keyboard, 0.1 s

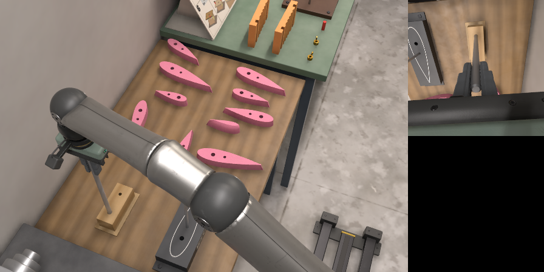R -274 950 594, 0 100 0, -92 0 38, 11. Base. Camera 1985, -1 81 58, 100 2 0

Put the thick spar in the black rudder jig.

> r2 x11
